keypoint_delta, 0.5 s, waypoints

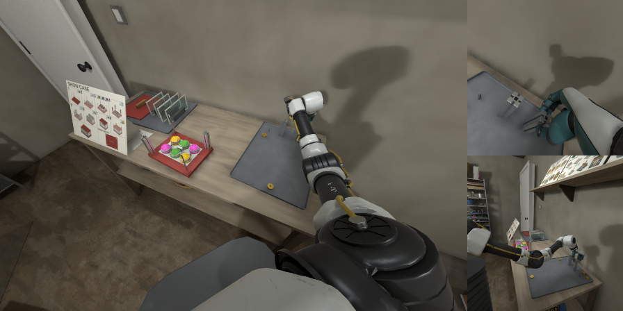R 358 528 676, 0 100 0, 47 0 88, 23, tips 15 28 124, 24 66 125, 6 67 125, -10 40 66, -21 39 59. Base. Camera 637, 1 76 65, 100 -1 0

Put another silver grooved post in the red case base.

R500500500508500515492500485t501507499i500497500m500496499r500500497l500500498 B500500500
